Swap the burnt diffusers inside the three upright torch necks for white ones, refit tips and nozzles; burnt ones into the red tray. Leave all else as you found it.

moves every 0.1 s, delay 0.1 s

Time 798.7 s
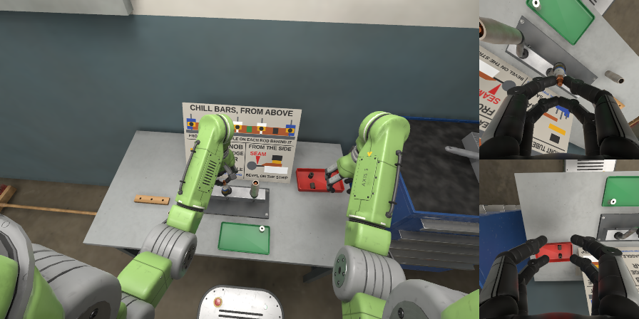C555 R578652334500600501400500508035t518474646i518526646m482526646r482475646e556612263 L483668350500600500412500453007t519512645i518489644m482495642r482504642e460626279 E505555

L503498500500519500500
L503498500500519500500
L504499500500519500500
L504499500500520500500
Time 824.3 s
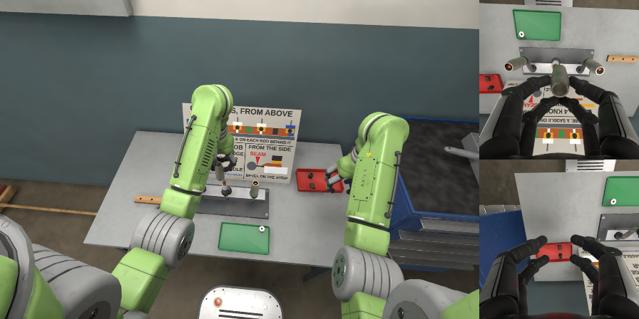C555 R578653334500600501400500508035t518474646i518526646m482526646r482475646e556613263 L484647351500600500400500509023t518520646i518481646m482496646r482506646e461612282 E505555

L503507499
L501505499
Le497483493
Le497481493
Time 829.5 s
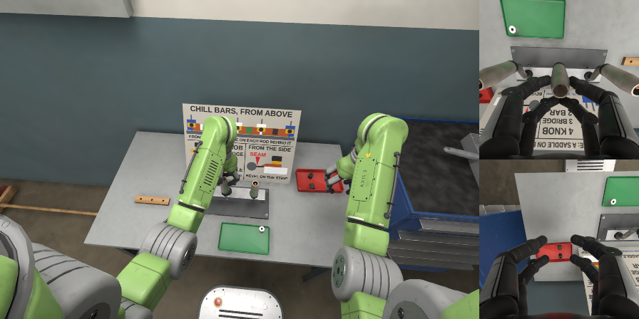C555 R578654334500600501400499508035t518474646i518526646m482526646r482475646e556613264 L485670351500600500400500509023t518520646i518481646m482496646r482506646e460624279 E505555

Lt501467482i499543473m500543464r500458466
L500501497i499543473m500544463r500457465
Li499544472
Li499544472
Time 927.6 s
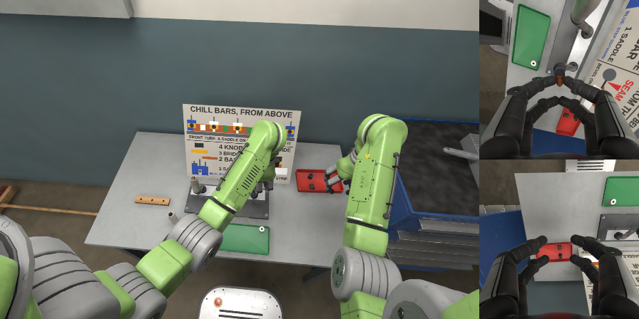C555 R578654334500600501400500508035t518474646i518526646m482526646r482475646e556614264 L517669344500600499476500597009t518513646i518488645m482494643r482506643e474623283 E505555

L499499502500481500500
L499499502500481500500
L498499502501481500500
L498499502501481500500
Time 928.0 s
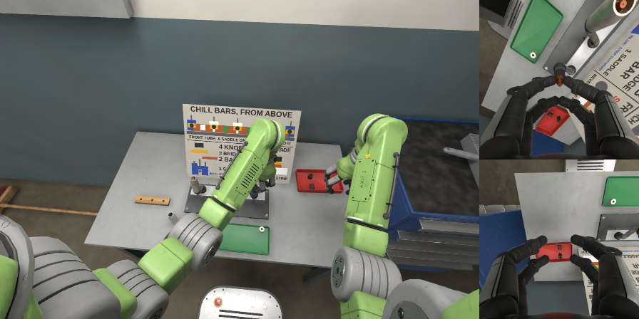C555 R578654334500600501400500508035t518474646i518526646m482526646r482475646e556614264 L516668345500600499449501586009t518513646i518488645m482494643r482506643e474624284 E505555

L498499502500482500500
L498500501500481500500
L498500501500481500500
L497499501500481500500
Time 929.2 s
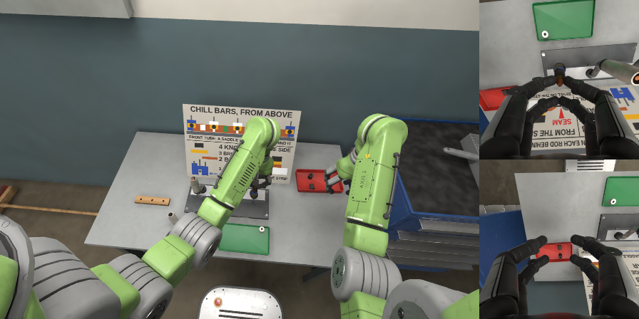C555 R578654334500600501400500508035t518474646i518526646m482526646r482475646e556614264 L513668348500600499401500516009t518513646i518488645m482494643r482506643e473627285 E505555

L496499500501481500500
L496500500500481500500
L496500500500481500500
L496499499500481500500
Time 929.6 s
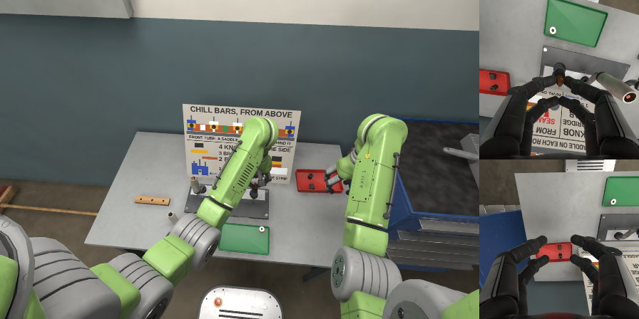C555 R578654334500600501400499508035t518474646i518526646m482526646r482475646e555614264 L512668348500600500401500487009t518513646i518488645m482494643r482506643e472628285 E505555

L496499499500481500500
L496500499500482500500
L496499499500482500500
L496499498500481500500
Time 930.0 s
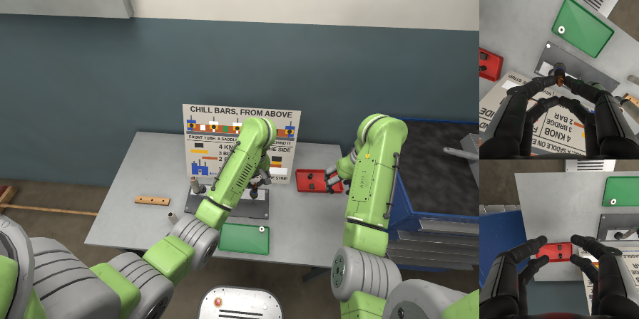C555 R578654334499600501400499508035t518474646i518526646m482526646r482475646e555614264 L510668348500600500408500460009t518513646i518488645m482494643r482506643e472629285 E505555

L497499498501481500500
L497499498500481500500
L497499498500481500500
L497500498500481500500
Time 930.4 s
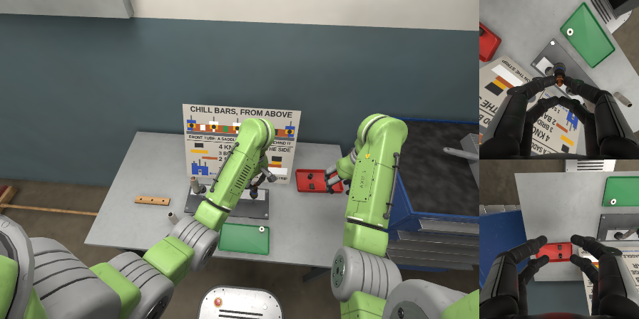C555 R578654334500600501400499508035t518474646i518526646m482526646r482475646e555614264 L509668347500600500424500435009t518513646i518488645m482494643r482506643e471630284 E505555

L497500497500481500500
L497499497500481500500
L497500497500481500500
L498500497500481500500
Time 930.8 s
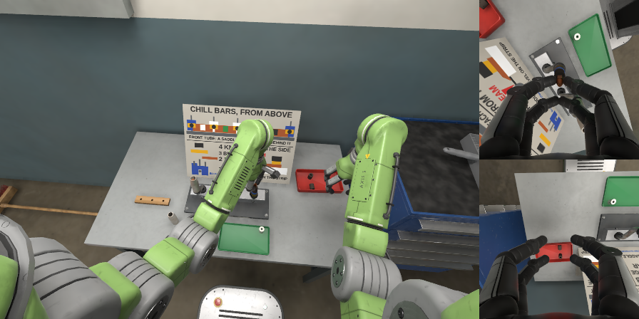C555 R578655334499600501400499508035t518474646i518526646m482526646r482475646e555614264 L508668346500600500446500416009t518513646i518488645m482494643r482506643e470631284 E505555

L498499497500481500500
L497500497500481500500
L498500497500481500500
L498499497500481500500
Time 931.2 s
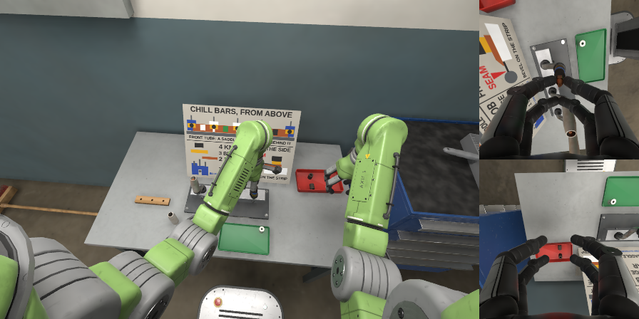C555 R578654334500600501400499508035t518474646i518526646m482526646r482475646e555614264 L508668345500600500472500404009t518513646i518488645m482494643r482506643e470632283 E505555

L498499497500482500500
L498499497500482500500
L499499497500485500500
L499500497500489500500
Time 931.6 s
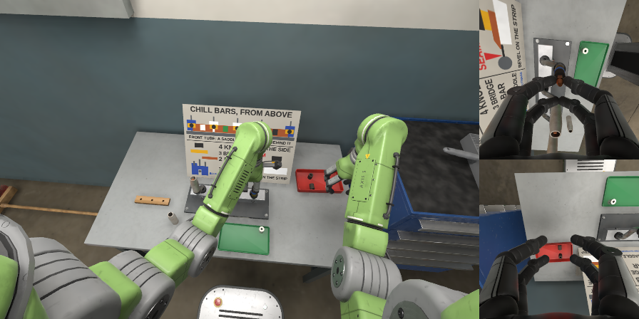C555 R578655334499600501400499508035t518474646i518526646m482526646r482475646e555614264 L507668344500600500500500400009t518513646i518488645m482494643r482506643e470633282 E505555

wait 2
L499500499500500500500
hold
Lt501490496i499512496
hold
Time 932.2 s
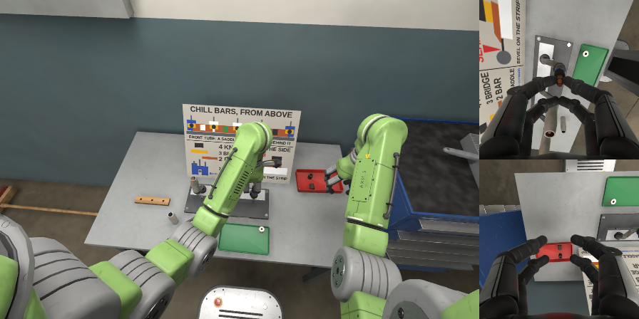C555 R578654334500600501400499508035t518474646i518526646m482526646r482475646e555614264 L508668343500600500507500400009t518513646i518488645m482494643r482506643e470633282 E505555

hold
Lt500495498i500506498m500502499r500497499
Lt499500500i500500499m500501500r500499500
Lt499501500i500499500m500499500r500501500
Lt500502500i500499500m500498500r500502500
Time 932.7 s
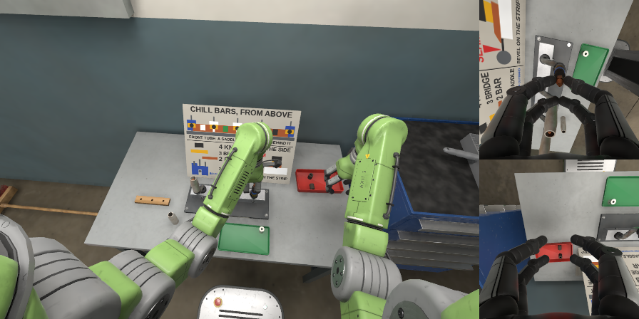C555 R578655334500600501400499508035t518474646i518526646m482526646r482475646e555614264 L508668343500600500506500400012t518514646i518487646m482493643r482507643e470633282 E505555

Lt500502500i500498500m500498500r500502500
Lt500503500i500497500m500497500r500503500
hold
Li500497500m500494501r500505501
Lt500501500m500493502r500507502
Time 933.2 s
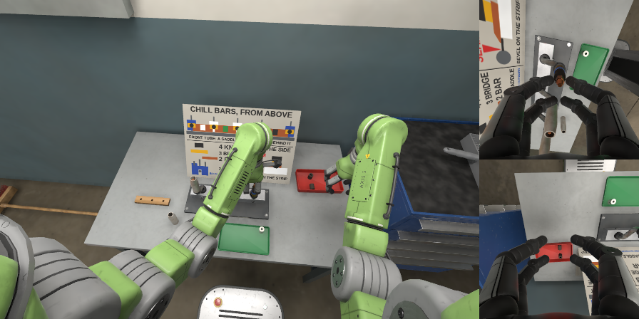C555 R578654334500600501400499508035t518474646i518526646m482526646r482475646e555614263 L507669343500600500506500400018t518518646i518484646m482490643r482510643e470633282 E505555

Li500498501m500493503r500507503
L499499499501502500500
L499499500501506500500m500497501r500503501
L499499501500511500500i500499500
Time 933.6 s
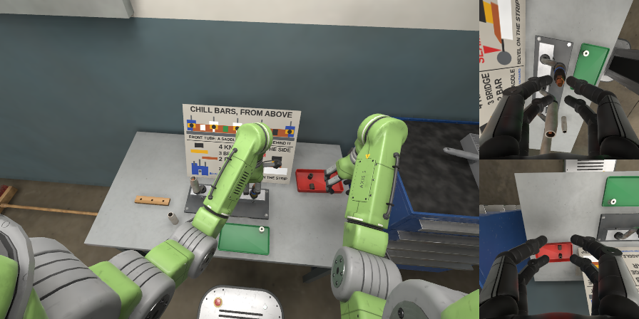C555 R578655334500600501400499508035t518474646i518526646m482526646r482475646e555614264 L507668343500600501504501400021t518518646i518482647m482482646r482517646e470634282 E505555

L499499501500515500500
L499499501500518500500t501501500
L500499502500519500500
L500499502500519500500
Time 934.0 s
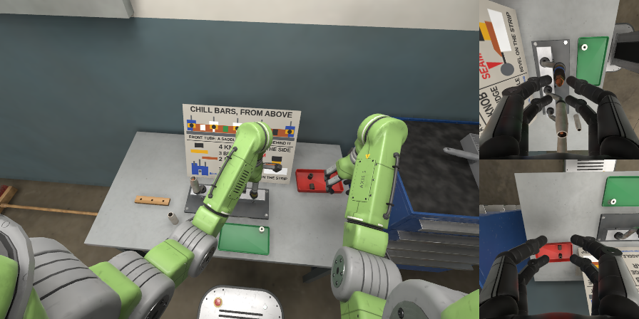C555 R578654334500600501400499508035t518474646i518526646m482526646r482475646e555614264 L508668344500600500480500402022t518519646i518481647m482481646r482519646e470633282 E505555

L500499502500519500500
L501499502500519500500
L501499502500519500500
L501499501500519500500
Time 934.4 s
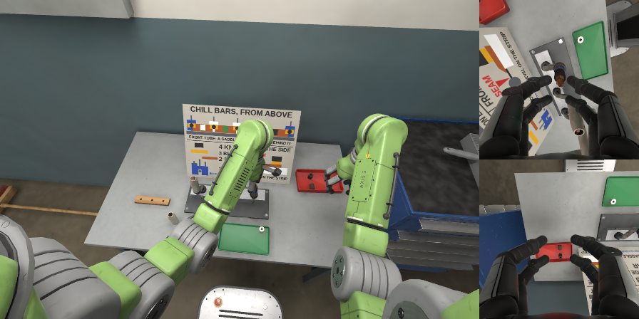C555 R578654334500600501400499508035t518474646i518526646m482526646r482475646e555614264 L508668346500600500453500412023t519519646i518481647m482481646r482519646e470632283 E505555

L500499501500519500500
L501499501500519500500
L502499501500519499500
L502500501500519499500
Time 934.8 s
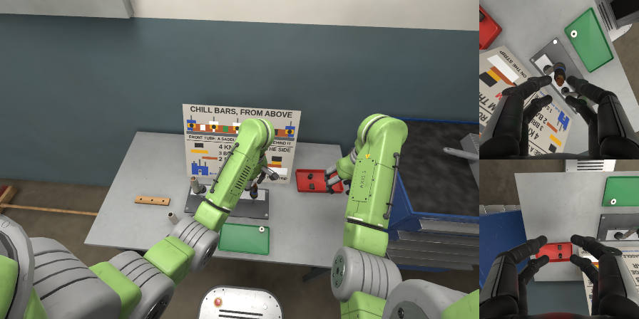C555 R578654334500600501400499508035t518474646i518526646m482526646r482475646e555614264 L509668347500600500429500429023t519519646i518481647m482481646r482519646e471631284 E505555

L501499501501519500500
L501499500501519500500
L502499500500519500500
L502499500500519500500
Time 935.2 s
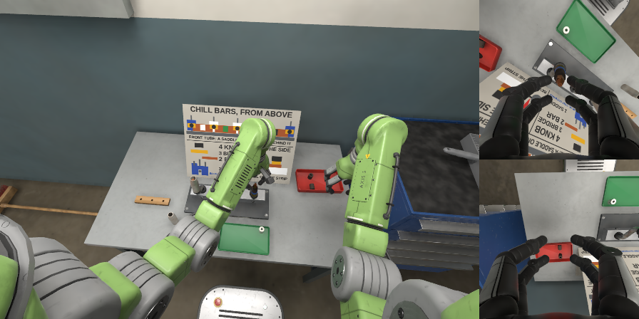C555 R578655334500600501400499508035t518474646i518526646m482526646r482475646e555614263 L510668347500600500412500453023t519519646i518481647m482481646r482519646e471630284 E505555

L502499501500519500500
L502500500500519500500
L502499500500519500500
L502500499500519500500
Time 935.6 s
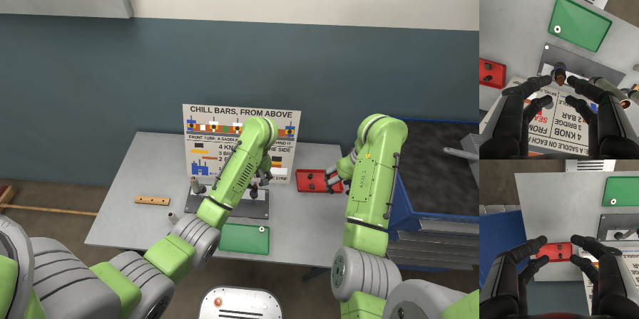C555 R578655334500600501400499508035t518474646i518526646m482526646r482475646e555614263 L512668348500600500402500480023t519519646i518481647m482481646r482519646e472629285 E505555

L502499499500518500500
L501499498500518500500
L502500498500519500500
L502500499500519499500
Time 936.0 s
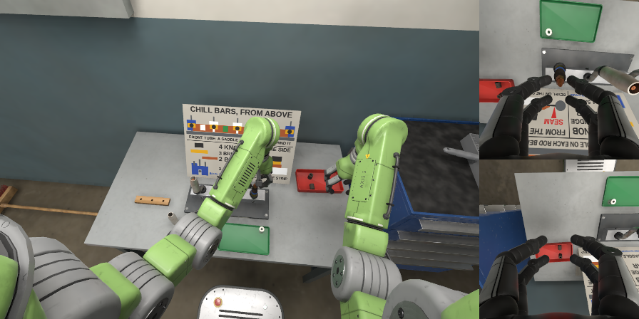C555 R578654334500600501400499508035t518474646i518526646m482526646r482475646e555614263 L513669348500600499400500509023t519519646i518481647m482481646r482519646e473628285 E505555

L502499499500519499500
L501499498500519500500
L501499498501519500500
L502499498501519500500
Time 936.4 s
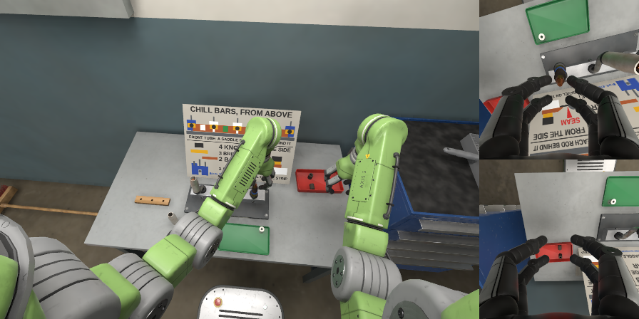C555 R578655334500600501400499508035t518474646i518526646m482526646r482475646e555614263 L514668348500600499407500537023t519519646i518481647m482481646r482519646e473627285 E505555

L502500497500519500500
L501500496500519500500
L501499497500519500500
L501499497500519500500
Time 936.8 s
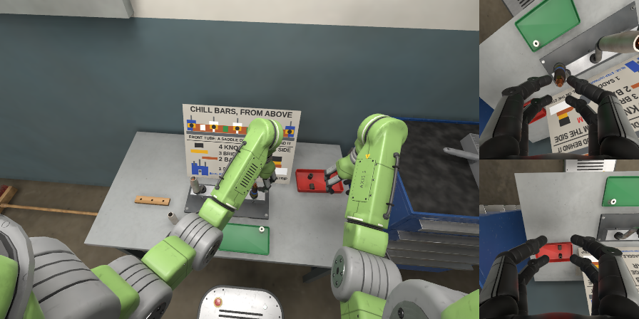C555 R578655334500600501400499508035t518474646i518526646m482526646r482475646e555614264 L515669347500600500422500563023t519519646i518481647m482481646r482519646e473626285 E505555

L501500496500519500500
L501499496500519500500
L501499497500519500500
L501499497500519500500
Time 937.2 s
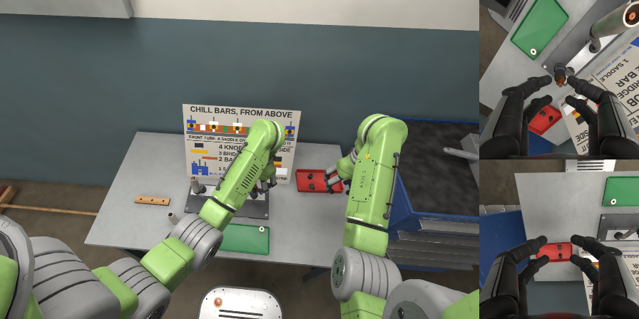C555 R578655334500600501400499508035t518474646i518526646m482526646r482475646e555614264 L516668345500600500444500583023t519519646i518481647m482481646r482519646e473626284 E505555

L500500496500519500500
L500499496500518499500
L500499496500518499500
L500499496500519500500
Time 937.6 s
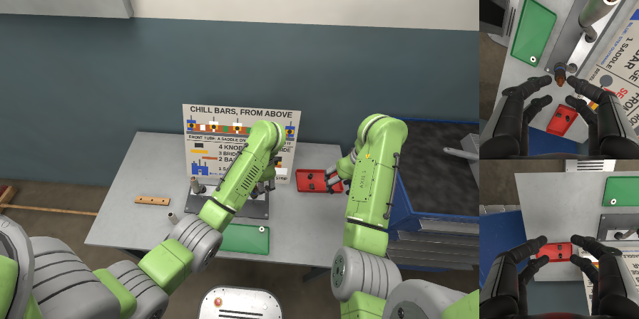C555 R578655334499600501400499508035t518474646i518526646m482526646r482475646e555614264 L517669344500600500469501595023t519519646i518481647m482481646r482519646e473625283 E505555

L500500496500519500500
L499500496500519500500
L499499496500519500500
L499499496500519500500
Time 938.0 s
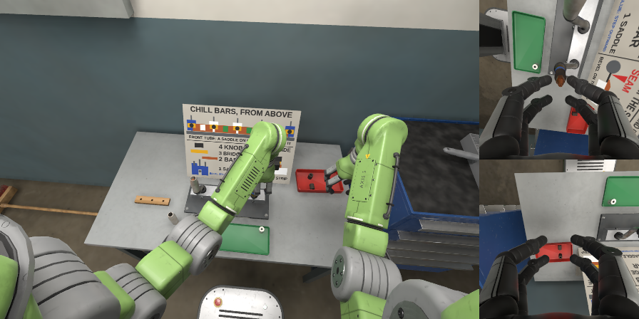C555 R578655334499600501400499508035t518474646i518526646m482526646r482475646e555614264 L517669343500600499498501600023t519519646i518481647m482481646r482519646e473624282 E505555

L498500496500519500500
L498500496500519500500
L499499496501519500500
L498499496500519500500
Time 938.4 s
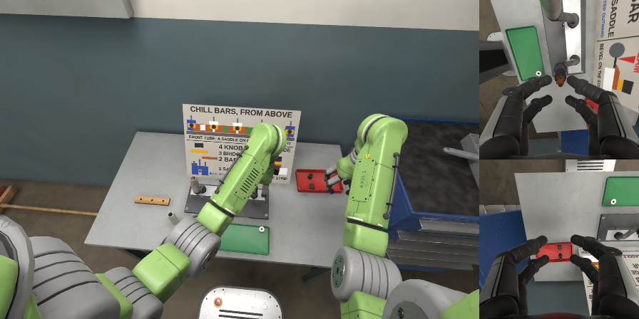C555 R578655334500600501400499508035t518474646i518526646m482526646r482475646e555614264 L517669342500600500527500596023t519519646i518481647m482481646r482519646e472624281 E505555

L498499496500519500500
L498499497500518500500
L497500497500519500500
L496500497500519500500
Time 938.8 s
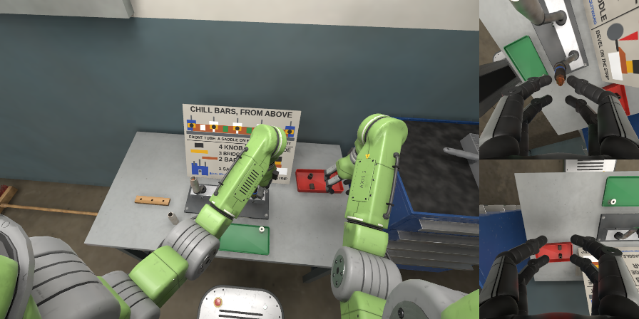C555 R578655334499600501400499508035t518474646i518526646m482526646r482475646e555614264 L516669340499600500554501584023t519519646i518481647m482481646r482519646e472623280 E505555

L496499497500519500500
L496499497500519500500
L497499497500519499500
L497499497500518500500
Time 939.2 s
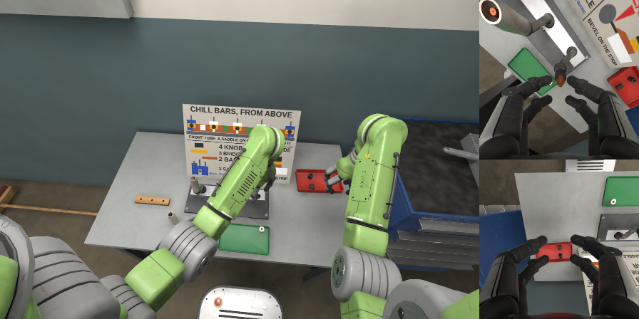C555 R578654334499600501400499508035t518474646i518526646m482526646r482475646e555614264 L515669339500600500576500565023t519519646i518481647m482481646r482519646e471622279 E505555

L496499497500518500500
L496499498500519500500
L496500498500519500500
L497500498500519500500
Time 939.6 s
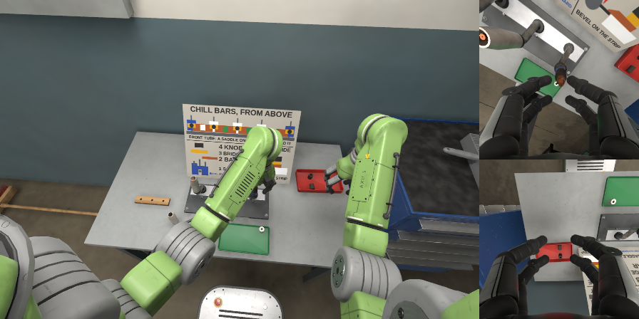C555 R578655334499600501400499508035t518474646i518526646m482526646r482475646e555614264 L513668339499600500591501541023t519519646i518481647m482481646r482519646e470621277 E505555

L497499499500519500500
L496499499500519500500
L496499498500519500500
L496499498500519500500
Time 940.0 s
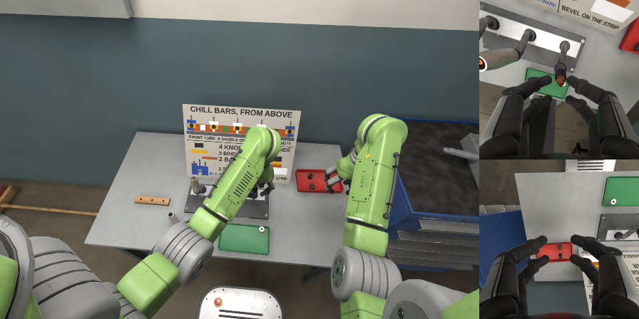C555 R578655334499600501400499508035t518474646i518526646m482526646r482475646e555614264 L512668339499600500599501513023t519519646i518481647m482481646r482519646e469620277 E505555

L496499499500519500500
L496499500500519499500
L497500500500519499500
L497500500500519500500
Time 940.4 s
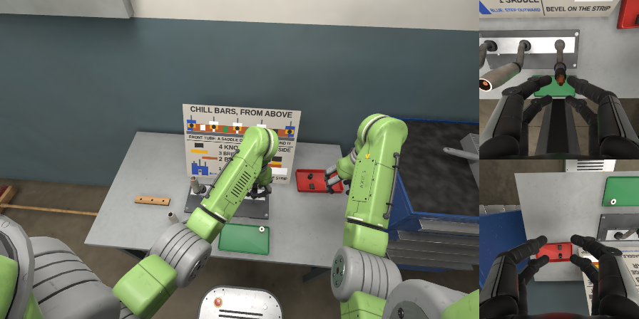C555 R578654334500600501400499508035t518474646i518526646m482526646r482475646e555614264 L511668339500600500599500484023t519519646i518481647m482481646r482519646e468619276 E505555

L496500500500519500500
L496499500501519500500
L496499500500519500500
L497500500500516500500
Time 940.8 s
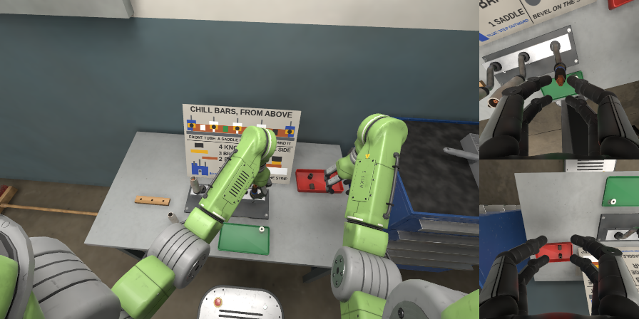C555 R578655334500600501400499508035t518474646i518526646m482526646r482475646e555614264 L509669339500600500590500456023t519519646i518481647m482481646r482519646e467618276 E505555

L498500500500512500500
L498500500500508500500
hold
hold
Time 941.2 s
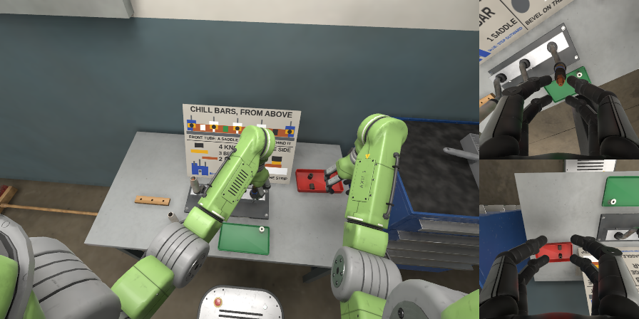C555 R578654334500600501400499508035t518474646i518526646m482526646r482475646e555614264 L509669340500600500581500442023t519519646i518481647m482481646r482519646e467617276 E505555

Le499490498
Le499490498
hold
hold
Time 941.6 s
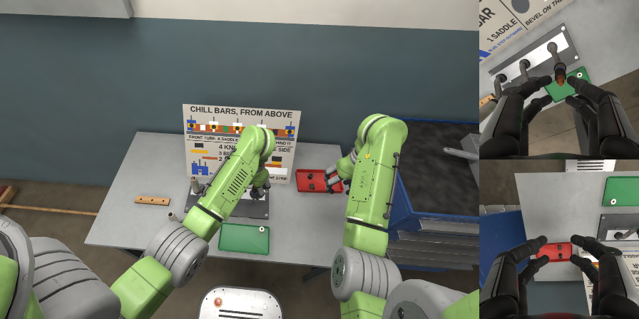C555 R578654334500600501400499508035t518474646i518526646m482526646r482475646e555614264 L509669340500600500581500442023t519519646i518481647m482481646r482519646e467615276 E505555

hold
L500499499
hold
L500500499
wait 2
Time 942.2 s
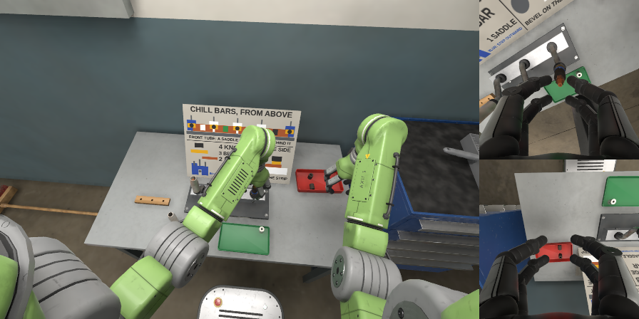C555 R578654334500600501400499508035t518474646i518526646m482526646r482475646e555614264 L509669340500600500581500442023t519519646i518481647m482481646r482519646e467615276 E505555

hold
Li500501500
Lt500496499i500506498m500505498r500495498
Lt500499500i500502500m500501500r500499500
Lt500499500i500502500m500502500r500498500
Lt500496499i500506498m500506499r500494499
Lt500501500i500500501m500499500r500501500
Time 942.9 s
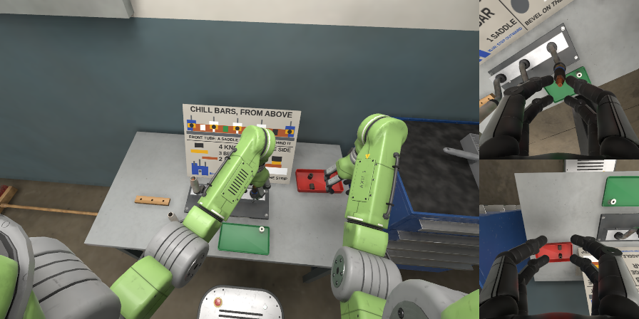C555 R578654334500600501400499508035t518474646i518526646m482526646r482475646e555614264 L509669340500600500581500442018t519517646i518484646m482484646r482516646e467615276 E505555

Lt500497499i500504499m500504499r500496499
Lt500494498i500509497m500508497r500492497
Lt500491497i500513495m500512496r500488496
Li500511496
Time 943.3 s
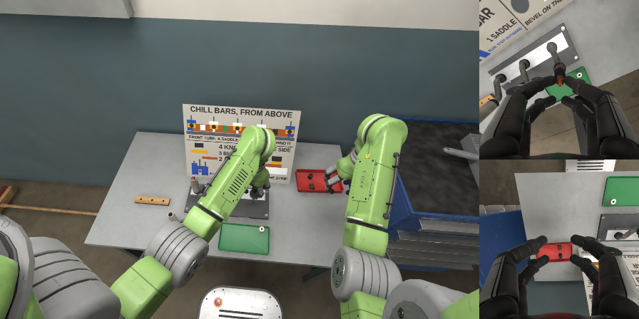C555 R578654334500600501400499508035t518474646i518526646m482526646r482475646e555614264 L509669340500600500581500442011t519514645i518488645m482490644r482509644e467615276 E505555

Lt500492498i500511496
Lm500505499r500495499
Li500512495
Lt500492497m500505498r500495498
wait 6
L500499498500496500500
L500499498500492500500
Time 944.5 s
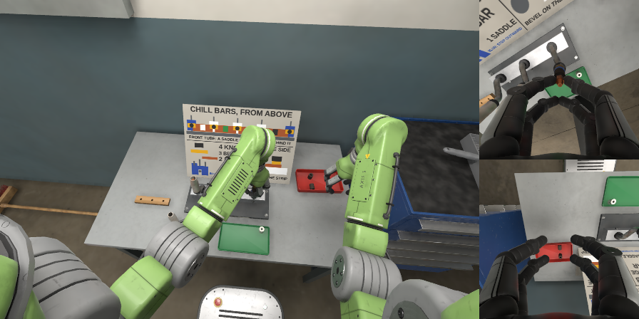C555 R578654334500600501400499508035t518474646i518526646m482526646r482475646e555614264 L509669340500600500581500442010t519513646i518488645m482494643r482506643e467615276 E505555

L501500498500487500500
L502500498500483500500
L502499498500481500500
L503499498500480500500
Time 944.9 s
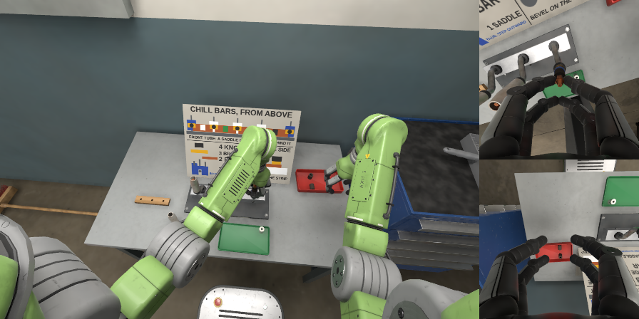C555 R578654334500600501400499508035t518474646i518526646m482526646r482475646e555614264 L510669339500600500591500458009t519513646i518488645m482494643r482506643e467616276 E505555

L503500498501481500500
L502499499501481500500
L502499499500481500500
L502499499500481500500
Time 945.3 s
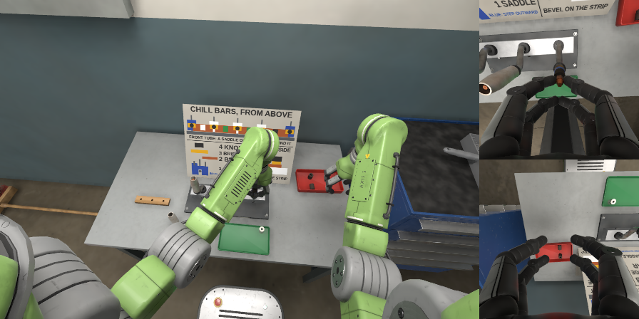C555 R578654334500600501400500508035t518474646i518526646m482526646r482475646e556614264 L511669339500600500599500486009t519513646i518488645m482494643r482506643e468617276 E505555

L502499499500481500500
L503499499500481500500
L503500499500481500500
L503500499500481500500
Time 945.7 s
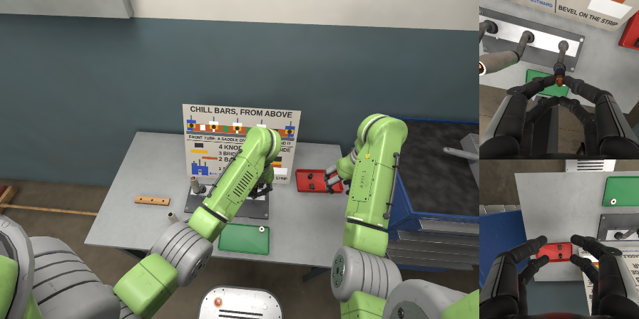C555 R578655334500600501400499508035t518474646i518526646m482526646r482475646e555614264 L513669339499600500599501515009t519513646i518488646m482494643r482506643e469618277 E505555

L503499500500481500500
L502499500500481500500
L502499500500481500500
L502499501500481500500
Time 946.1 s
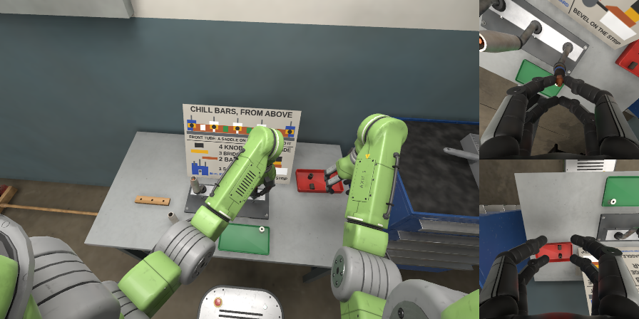C555 R578654334500600501400500508035t518474646i518526646m482526646r482475646e556614264 L514669339499600500590501543009t519513646i518488646m482494643r482506643e470619277 E505555

L502499501501481499500
L501500501501481499500
L502499501500481500500
L502499501500481500500
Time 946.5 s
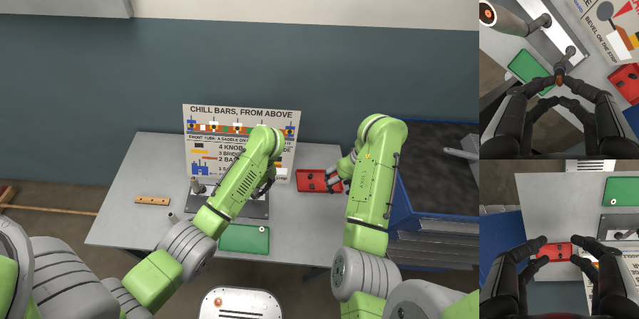C555 R578654334500600501400499508035t518474646i518526646m482526646r482475646e556614264 L515669340500600500574500568009t519513646i518488646m482494643r482506643e471621278 E505555

L501500502500481500500
L501499502500481500500
L501499501500481500500
L501499501500481500500
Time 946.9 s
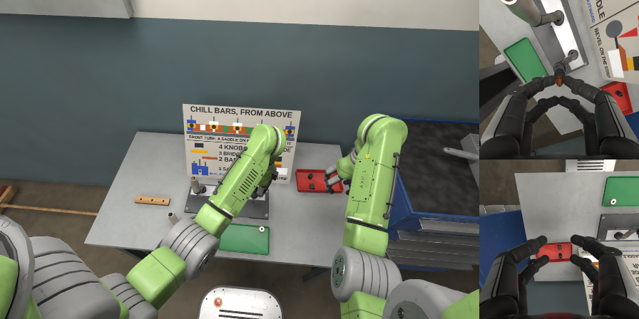C555 R578654334500600501400499508035t518474646i518526646m482526646r482475646e556614264 L516669341500600500551500586009t519513646i518488646m482494643r482506643e472621280 E505555

L501499501500482500500
L500500501500482500500
L500499502500481500500
L500499502500481500500
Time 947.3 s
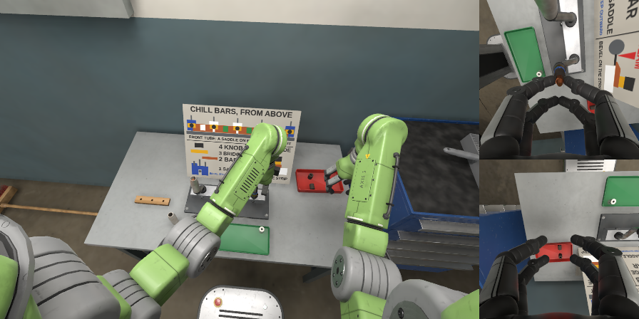C555 R578655334500600501400499508035t518474646i518526646m482526646r482475646e556614263 L517669342500600500525500597009t519513646i518488645m482494643r482506643e472622281 E505555

L500499502500481500500
L500499502500481500500
L499499502501481500500
L499499502501481500500
